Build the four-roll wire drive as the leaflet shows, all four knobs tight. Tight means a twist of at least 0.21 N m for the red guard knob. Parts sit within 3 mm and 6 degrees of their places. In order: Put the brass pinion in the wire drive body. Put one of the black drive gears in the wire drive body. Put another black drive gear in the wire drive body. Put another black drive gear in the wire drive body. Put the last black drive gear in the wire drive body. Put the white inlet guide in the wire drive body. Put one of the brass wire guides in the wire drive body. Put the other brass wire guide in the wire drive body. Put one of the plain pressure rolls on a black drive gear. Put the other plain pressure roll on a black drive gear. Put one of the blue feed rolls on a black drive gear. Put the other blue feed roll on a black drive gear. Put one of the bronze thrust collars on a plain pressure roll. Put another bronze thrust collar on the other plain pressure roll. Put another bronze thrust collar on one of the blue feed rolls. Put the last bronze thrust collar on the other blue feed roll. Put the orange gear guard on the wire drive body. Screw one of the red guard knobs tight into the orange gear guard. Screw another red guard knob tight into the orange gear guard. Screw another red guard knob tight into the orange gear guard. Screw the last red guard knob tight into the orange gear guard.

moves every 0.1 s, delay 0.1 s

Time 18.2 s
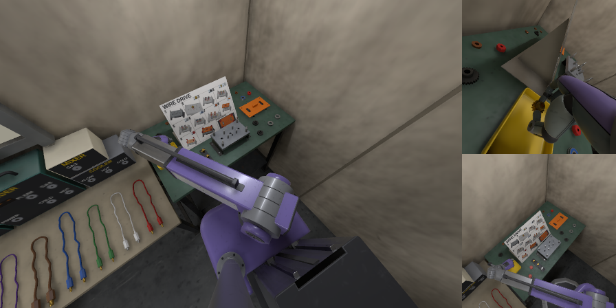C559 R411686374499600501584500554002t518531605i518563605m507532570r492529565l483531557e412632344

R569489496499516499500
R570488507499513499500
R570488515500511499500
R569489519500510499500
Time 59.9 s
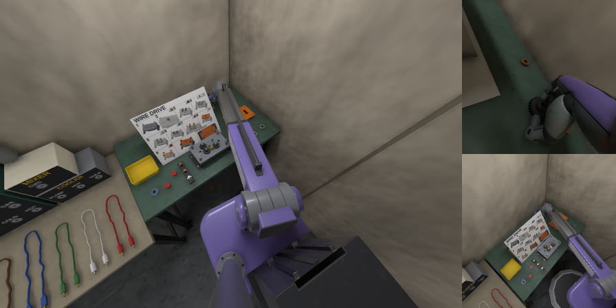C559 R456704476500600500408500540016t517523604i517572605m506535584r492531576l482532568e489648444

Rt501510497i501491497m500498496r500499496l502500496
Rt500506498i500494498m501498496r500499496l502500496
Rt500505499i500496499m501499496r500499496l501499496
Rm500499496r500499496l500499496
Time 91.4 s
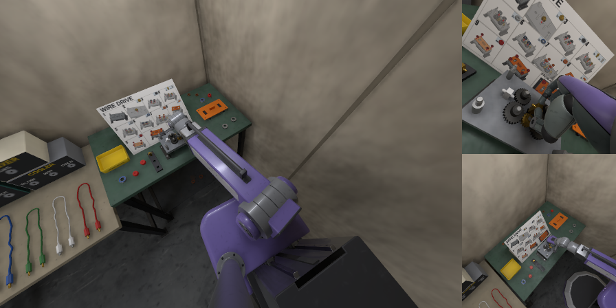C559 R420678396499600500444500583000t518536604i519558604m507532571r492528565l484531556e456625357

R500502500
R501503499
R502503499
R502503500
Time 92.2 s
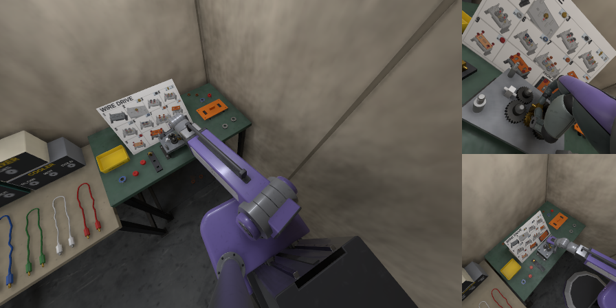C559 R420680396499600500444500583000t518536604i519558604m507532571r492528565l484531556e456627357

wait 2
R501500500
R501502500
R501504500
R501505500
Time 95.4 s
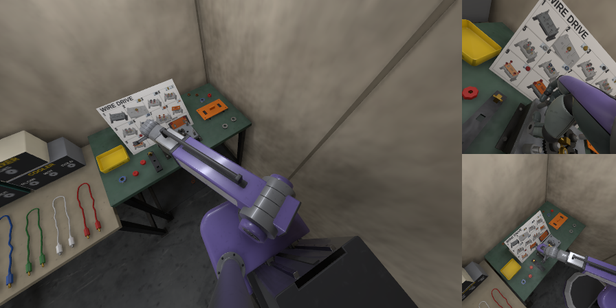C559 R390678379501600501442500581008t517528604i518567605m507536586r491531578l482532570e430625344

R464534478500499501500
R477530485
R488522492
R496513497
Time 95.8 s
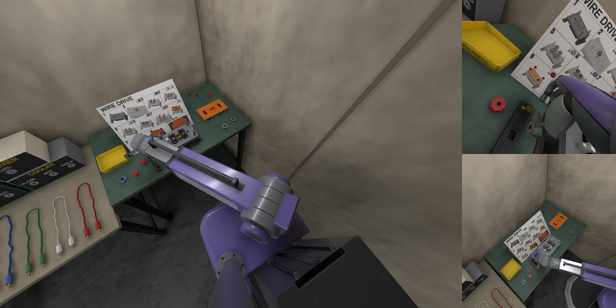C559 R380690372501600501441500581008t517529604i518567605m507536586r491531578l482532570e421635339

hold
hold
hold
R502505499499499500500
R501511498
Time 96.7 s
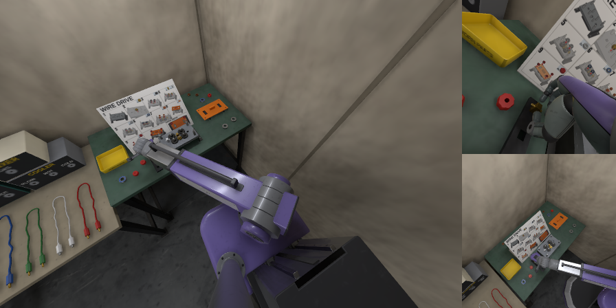C559 R379697372500600500440500580008t517529604i518567605m507536586r491531578l482532570e420641340

hold
hold
Rt500502500i500498500
Rt500505500i501495499
hold
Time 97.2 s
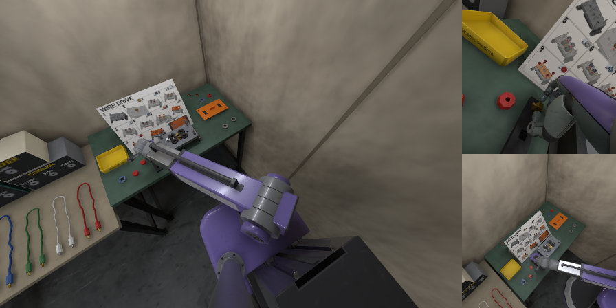C559 R379697371500600500440500580005t518530604i518565605m507536586r491531578l482532570e420641340

Ri501495499
Rt500502500i500495499
Ri500495499
Rt500502500i501495499
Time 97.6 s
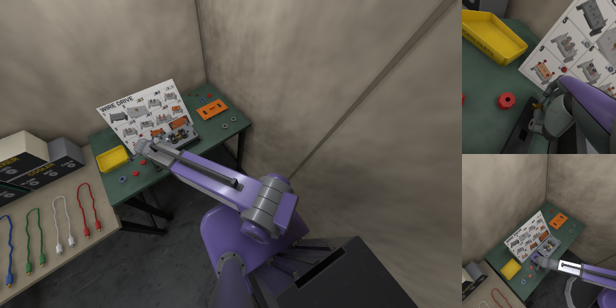C559 R379697371500600500440500580000t517534604i519559604m507536586r491531578l482532570e420641340

Rt500499499i500499499
Rt500502498i500498499m500499499r500499498l501500499
Rt501505496i501496497m500498496r500499496l501499496
Rt501506497i501495497
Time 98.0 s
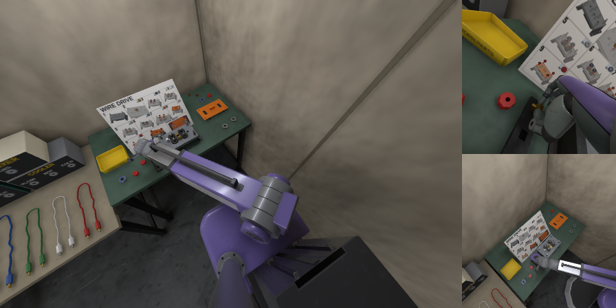C559 R379697371500600500440501580000t518535603i519558604m507536585r492531577l482532568e420641340

Rt500506498i501493497m500498496r500499496l502499496
Rm500498496r500499496l502500496
Ri501493496m500499496r500499496l501500496
Rm500499496r500499496l501499496
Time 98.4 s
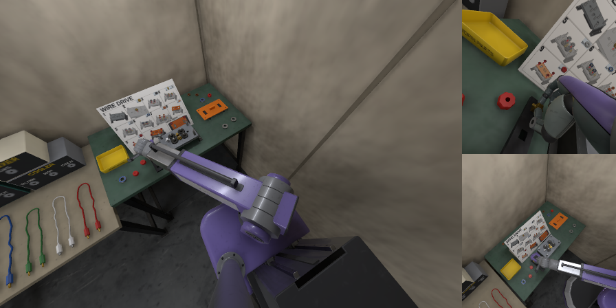C559 R379697372500600500440500580000t518536604i519558604m507533580r492530572l484531563e420641340

Rm500499496r500499496l500499496
R501498500m500499496r500499496
R501495500m500499496r500499496l500500498
R501491500m500499496r500500496l500501498
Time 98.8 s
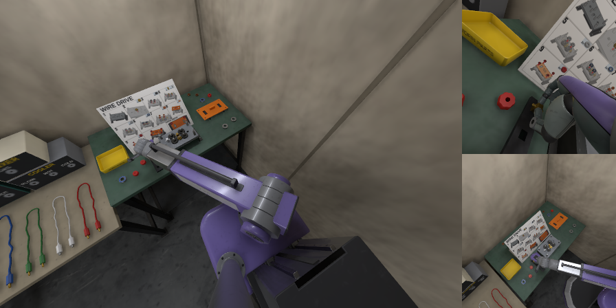C559 R379696372500600500440501580000t518536604i519558604m507532575r492528568l483530559e420640340

R501488500
R504481501500500501500m500500497r500500497
R508472504
R518464510m500501498r500500497
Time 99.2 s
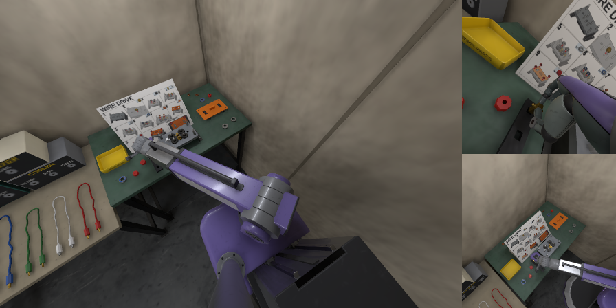C559 R381688373500600500440500580000t518536604i519558604m507532571r492528565l483531557e422635340

R532460519500501500500
R544460527
R551461531500501500500
R554467533500501500500
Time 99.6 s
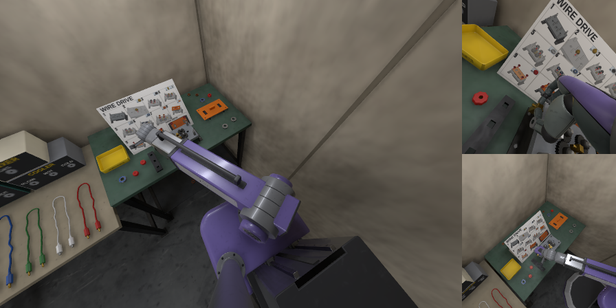C559 R397673383499600500441500581000t518536604i519558604m507533570r492528564l483531556e435622346

R558477535
R560487537501502500500
R561496538
R556505535
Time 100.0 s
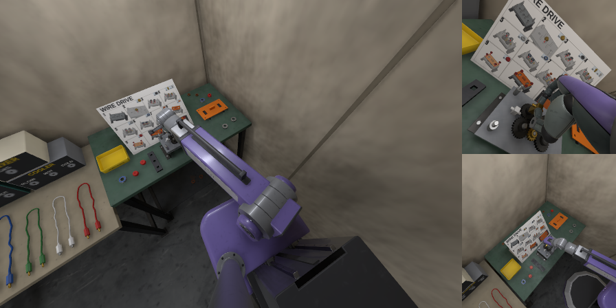C559 R417669395499600500443499582000t518536604i519558604m507533570r492528564l483531556e454618357

R549515530500501499500
R538521522
R523522513
R511516506
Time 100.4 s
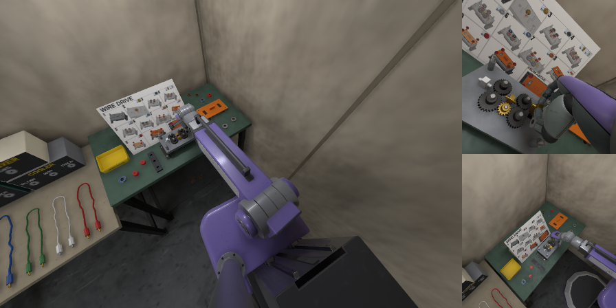C559 R432676404499600500443500582000t517536604i519558604m507533570r492528564l483531556e466623364

R505508503
hold
hold
R501499499
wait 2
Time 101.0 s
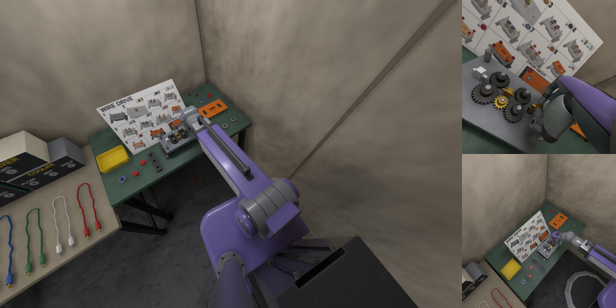C559 R433678405500600500443500582000t517536604i519558604m507533570r492528564l483531556e467625364

R500501499
R500502499
R500502499
R501502500
R501503500
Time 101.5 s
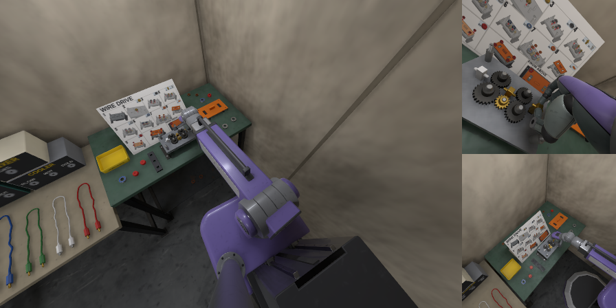C559 R433679405500600500443500582000t517536604i519558604m507533570r492528564l483531556e466626364

R501503500
hold
hold
hold
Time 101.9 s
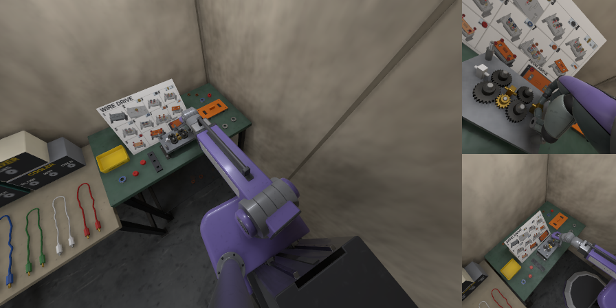C559 R433680405500600500443500582000t517536604i519558604m507533570r492528564l483531556e466627364

R501500500
R501502500
R501504499
R501505499
R501504500
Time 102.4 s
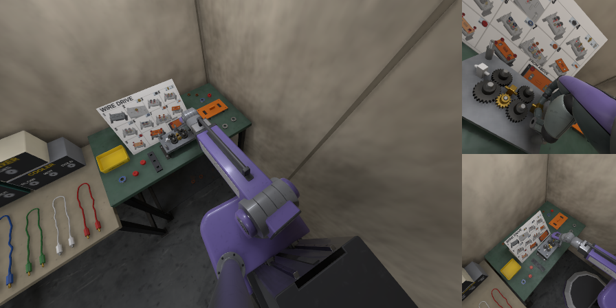C559 R433682405500600500443500582000t517536604i519558604m507533570r492528564l483531556e466628364

R501499500
hold
hold
hold
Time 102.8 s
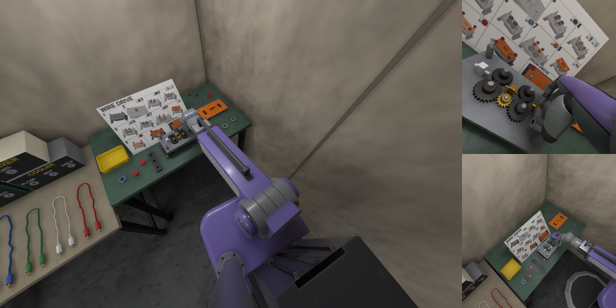C559 R433682405500600500443500582000t517536604i519558604m507533570r492528564l483531556e466628364

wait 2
Rt501505498
Rt501502498i501497498r500500499
Rt500500499i500501500r500500501
R501497499t500499500r499500500
Rr500500499
R501498500t500499500i499500500r500500499
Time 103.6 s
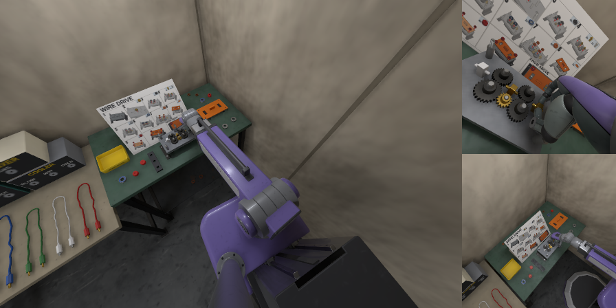C559 R433681405500600500443500582000t518535605i519560604m507533570r492528565l483531557e466628364

Rt500498500i500501500
R502498500t499494500i499506501m500500502r500500501l500500501
R501496500t500491501i499509501m500500506r500500503l500500506
R501487500t500490501i499510500m500500509r499502507l500500509
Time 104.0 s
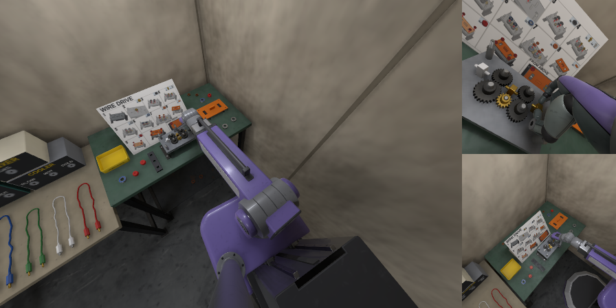C559 R433681405500600500443500582003t517531605i518564605m507533571r492528565l483531557e467627364

R502477500t500490502i499510500m499502511r499501506l500501510
R509466503t499491502i499510500m499503509r500501504l500501505
R519465507500498500500t499495501m500503507r500501503l500501504
R536483515500495500500t499498500m500502504r500501503
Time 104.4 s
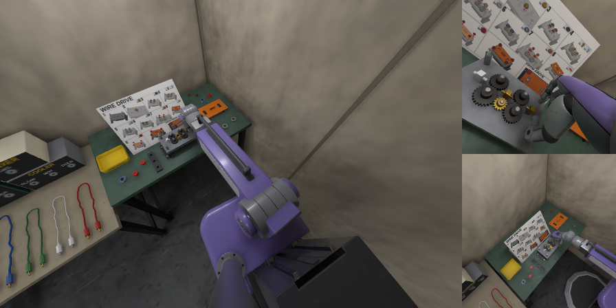C559 R436670406500600500443500582024t517518607i517578605m506535584r492530574l482532566e469618365

R550506521500492500500r500501503
R558522525500491500500r500501502l500501502
R560526525500491500500l500501502
R559527525500492500500l500500502
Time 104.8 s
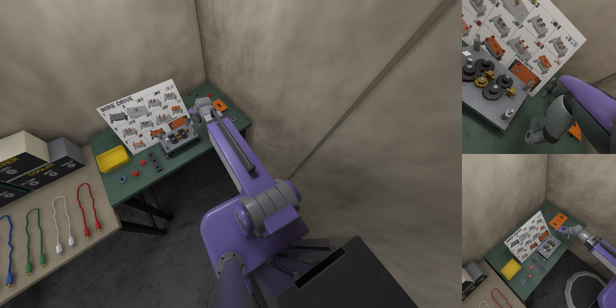C559 R456675415499600500434500575025t516517607i517579605m506536586r492531578l482533569e487623374

R560527525500492499500
R559526525500491499500
R558527524500491499500l500500501
R550528521500493500500
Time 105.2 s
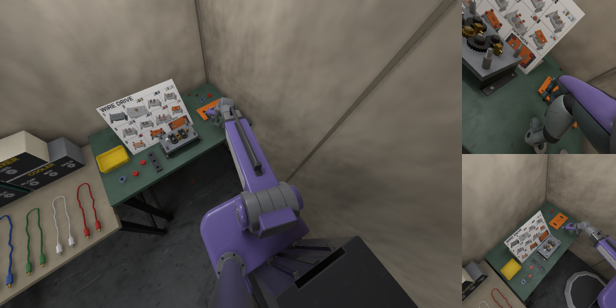C559 R476685424499600500426500568025t516517607i517579605m506536586r492531578l482532570e507632385

R540528517501494500500
R525527510
R512522504
R503513500500500499500
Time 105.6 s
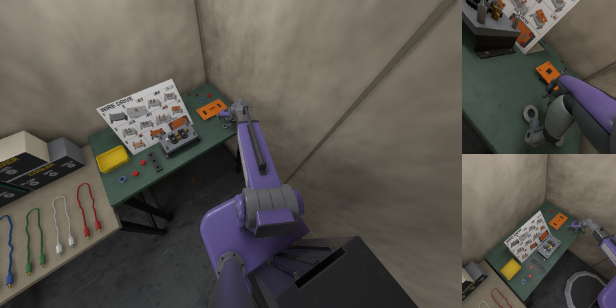C559 R489696430499600500422499562025t516517607i517579605m506536586r492532578l482532570e516641391

hold
hold
hold
hold
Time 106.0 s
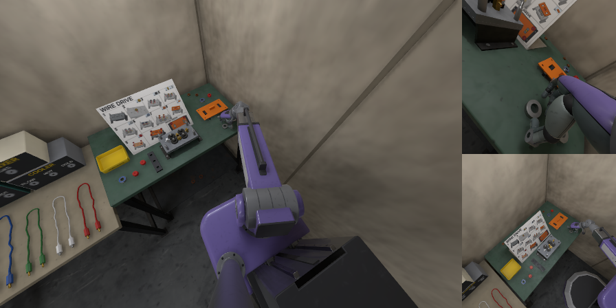C559 R490698430500600500422500562025t516517607i517579605m506536586r492532578l482532570e516642391

hold
R499500500
hold
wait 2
R500506500
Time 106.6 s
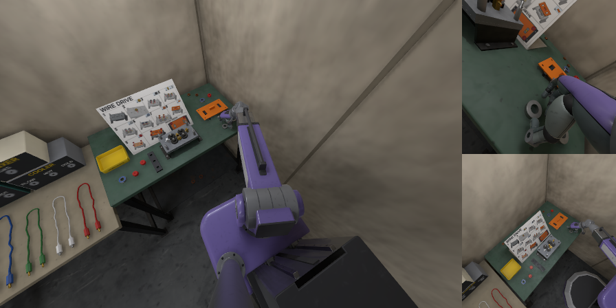C559 R490698430500600500422500562025t516517607i517579605m506536586r492532578l482532570e516642391

R500512500
R500514500
R500511500
R500506499
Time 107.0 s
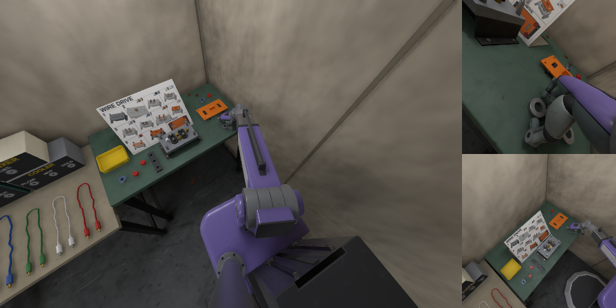C559 R489703430500600500422500562025t516517607i517579605m506536586r492532578l482532570e516646391

hold
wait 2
Rt501503499i500497500
Rt501504498i500496500
Rt500504498i500495500
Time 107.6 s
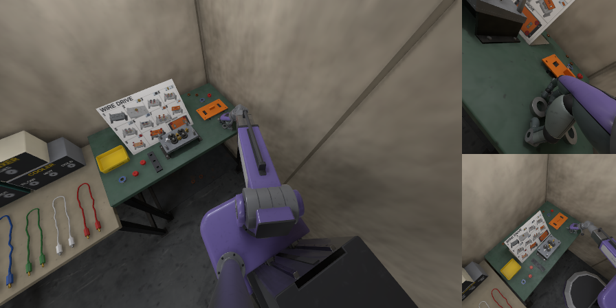C559 R489704430500600500422500562021t517520606i517577605m506536586r492532578l482532570e516646391

Rt500504499i500495500
Rt501504499i501495500
Rt501503500i500499500
Rt500503499i500496498m500500499r500500499l501500500
Rt500507498i501492496m500498496r500499496l501499497
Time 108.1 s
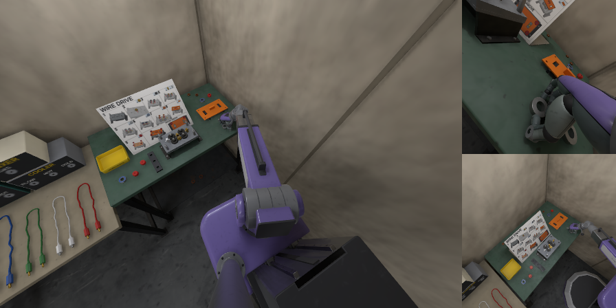C559 R489704430500600500422500562017t517523605i517573606m506536586r492532578l482532570e516646391

Rt500510497i502489495l502499496
Ri502490496m500498496r500499496l502499496
Ri502490497m500498496r500499496l502500496
R500498500500499500500m500499496r500499496l501499496
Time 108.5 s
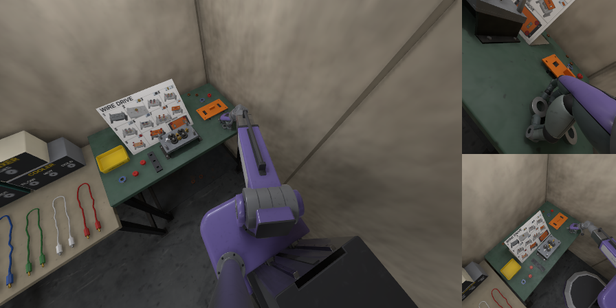C559 R489704430500600500422500562015t517523605i517572604m506534582r492530574l483531566e516646391

R497490499500497500500m500499496r500499496l501499496
R490481496499494499500t501510496m501499496r500499496l501499496
R473474489499485499500m501499496r500499496
R455471483500475500500m500499496r500499496
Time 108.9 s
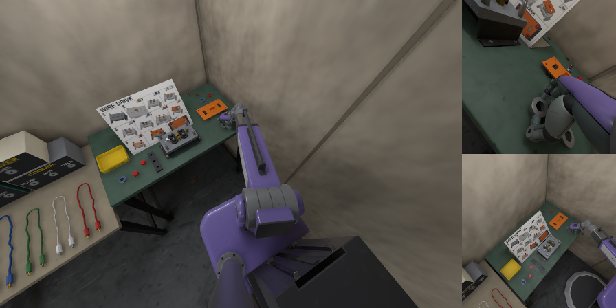C559 R487699429501600500418501558014t516523605i518572605m507532576r492529570l484530560e513641392

R442470478500467501500m500499496r500499496l500501499
R436469476500464501500
R435469476499463501500m500500498r499500497l500501499
R435470476499463501500
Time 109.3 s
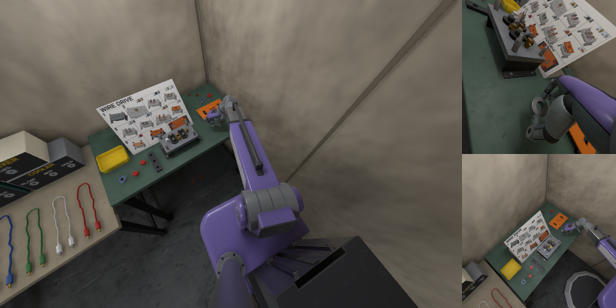C559 R465688421501600501402501518013t517523605i518571605m507531572r492528566l483530558e495632396

R434471476499463501500t502511496i501490497m500501498r500500497l500501499
R434474475499463501500
R437482476499464501500
R442490478499467501500
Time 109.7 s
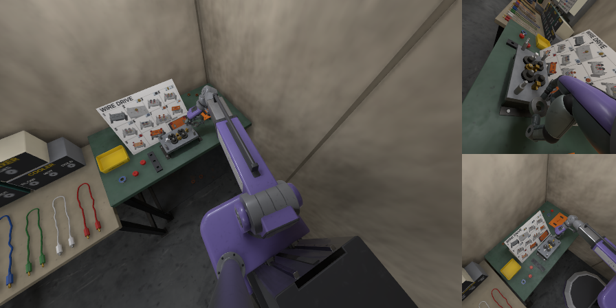C559 R436677410501600501407501464013t517523605i517571605m507532570r492528564l483531556e471624401

R455499483499474501500
R470503489499482501500
R485503494
hold
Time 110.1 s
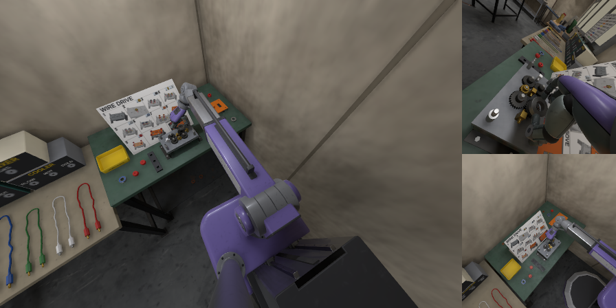C559 R423677405501600500419501441013t518523605i517571605m507532570r492528564l483531556e455625403

hold
R502499500500500500500
R501499500
hold
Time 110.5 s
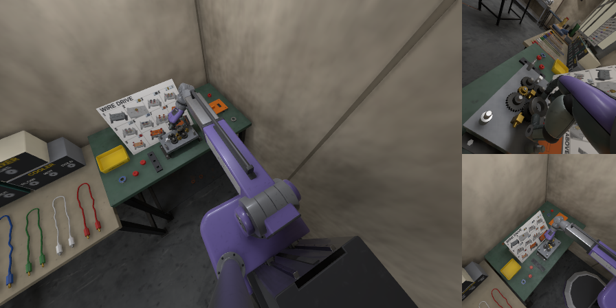C559 R422678405501600500420500440013t518523605i517571605m507532570r492528564l483531556e455625403

R501499499
R502501500500500501500
R502502500
R502504500
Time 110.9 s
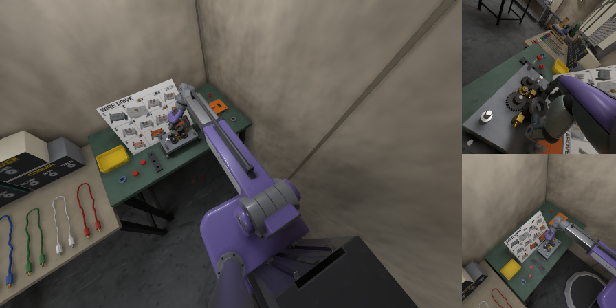C559 R422678405500600500420500440013t518523605i517571605m507532570r492528564l483531556e455626403

R501504500
R501505500
R501504499
R502504499
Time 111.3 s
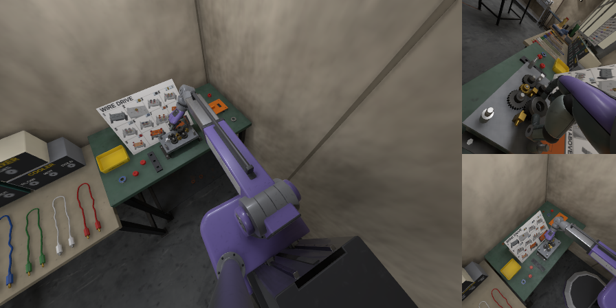C559 R422681405500600500420500440013t518523605i517571605m507532570r492528564l483531556e455628403

R501504499
R501504500
R501504500
R501504500
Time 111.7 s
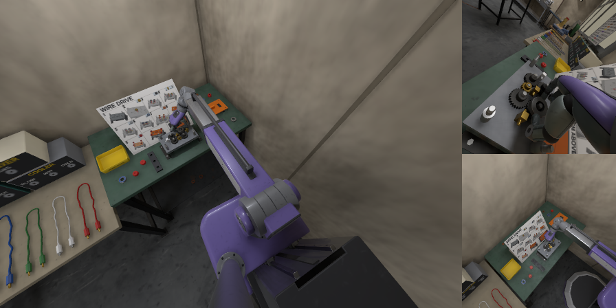C559 R422683405500600500420500440013t518524604i517571605m507532570r492528564l483531556e455630403

R501504499
hold
hold
R501500500
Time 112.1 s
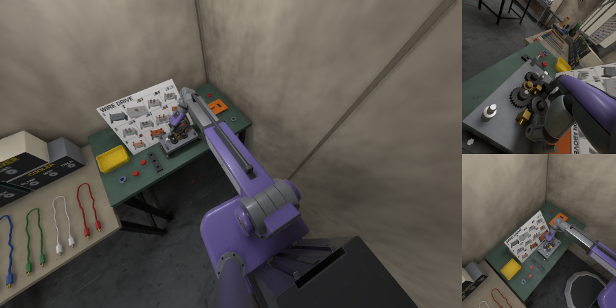C559 R422684405500600500420500440013t518524604i517572605m507532570r492528564l483531556e455630403

hold
Rt500508497i501492497r500501499
Rt500503499i500497499r500500499
R501499500t500499500i500501500r500499500
Rr500499500
hold
